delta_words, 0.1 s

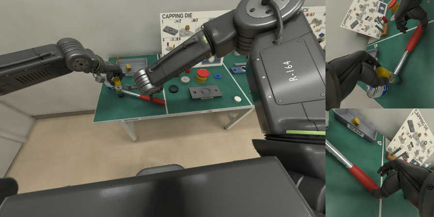R -44 422 358, -1 100 0, 21 0 98, 49, tips 13 9 105, 20 71 106, 5 70 105, -9 34 56, -18 33 50. L -216 363 391, -15 98 8, -60 -3 -80, 17, tips 14 -18 104, 13 -57 106, 6 -38 53, -9 -36 47, -18 -35 43. Base. Camera 486, 0 84 55, 100 0 0

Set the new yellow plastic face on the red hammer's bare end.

R down 16 tipright 1 close 9t500508499i500496499m500495499r500500498l500500498 L right 0 close 15t501485497i502516496m500500500r500501501l501500500 B500500500
